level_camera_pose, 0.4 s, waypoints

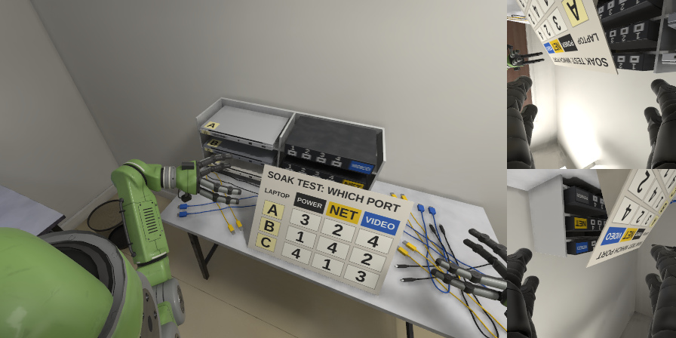R 482 492 256, -49 23 84, -86 0 -51, 126, tips 18 -74 147, 18 74 147, -18 74 147, -18 -74 147. L -62 437 454, 96 20 21, -22 0 98, 126, tips 18 74 147, 18 -74 147, -18 -74 147, -18 74 147. Base. Head 25 41. Camera 1519, 0 67 75, 100 0 0
R620623314451523584414500449126t500500500i500500500m500500500r500500500 L484609364596520521478500598126t500500500i500500500m500500500r500500500 B500500500 E500500

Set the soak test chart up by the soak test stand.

R622623313451522584414500449126 L485609362596520521478500598126 B507515520
